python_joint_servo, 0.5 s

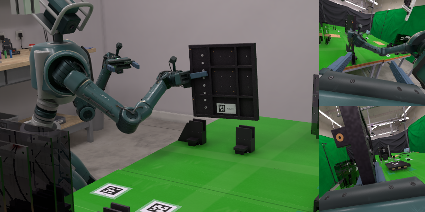R joints 49 27 -46 99 -50 -91 -115, 605 -294 1105, 68 -70 23, -72 -69 2, 18. L joints 12 11 9 142 -89 85 -25, 325 75 1086, 21 -98 -7, -98 -21 -2, 110. Torso joints 355. Camera 31 -2236 1475, 18 95 -24, 98 -20 -3
right.servo_j([0.847, 0.463, -0.811, 1.723, -0.880, -1.580, -2.001])
right.gripper.move(0.018)
left.servo_j([0.217, 0.197, 0.151, 2.476, -1.554, 1.483, -0.441])
left.gripper.move(0.110)
torso.move(0.355)

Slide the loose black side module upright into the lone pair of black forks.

right.servo_j([0.824, 0.457, -0.796, 1.734, -0.849, -1.573, -1.983])
right.gripper.move(0.000)
left.servo_j([0.215, 0.197, 0.153, 2.477, -1.552, 1.483, -0.442])
